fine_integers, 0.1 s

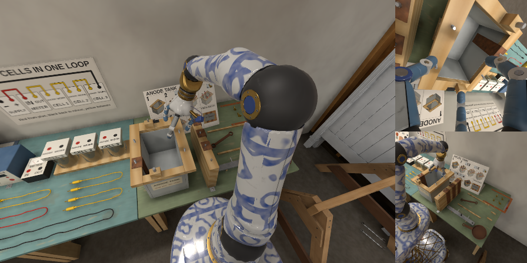R 472 87 302, 0 36 -93, 2 93 36, 94, tips 0 -55 146, 47 28 146, -48 28 146. Base. Camera 15 128 773, 64 -19 -74, -29 -96 0
47240,8713,30183,-302,-30881,-5744,9370,0,-5470,14646,4737,2770,14639,-4760,2750,14643,0,0,0

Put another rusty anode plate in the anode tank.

49314,2261,30096,-203,-30873,-5723,9400,0,-5461,14642,4690,2724,14639,-4811,2765,14636,9,-3,0
